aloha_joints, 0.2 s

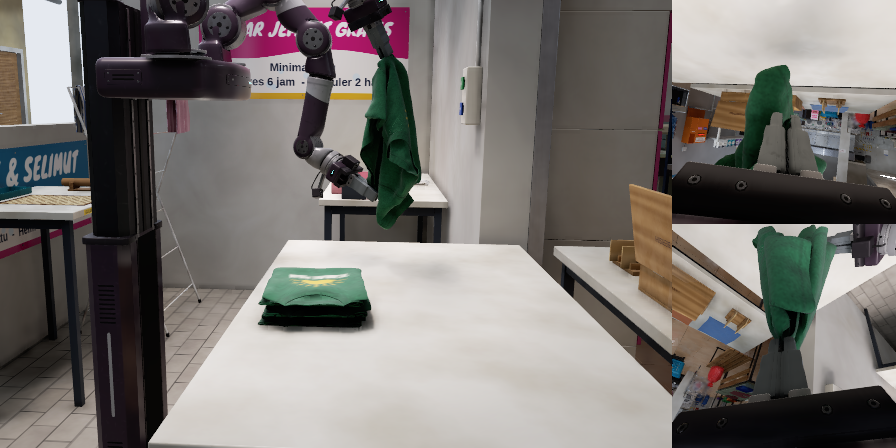R joints -32 15 13 103 -10 20 -14, 477 58 532, 44 21 -87, -76 60 -24, 3. L joints 2 54 73 63 -24 -69 -7, 457 119 184, 79 -35 -51, 42 91 3, 7. Torso joints 979. Base. Camera 472 -1478 400, -7 98 -18, 100 7 1
[0.033, 0.945, 1.280, 1.097, -0.412, -1.204, -0.118, 0.07, -0.561, 0.258, 0.235, 1.795, -0.174, 0.344, -0.247, 0.04, 0.979, 0.000, 0.000, 0.000]

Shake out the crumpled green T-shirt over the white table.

[0.066, 0.827, 1.308, 1.186, -0.362, -1.157, -0.226, 0.04, -0.550, 0.255, 0.246, 1.810, -0.163, 0.313, -0.249, 0.00, 0.979, 0.000, 0.000, 0.000]
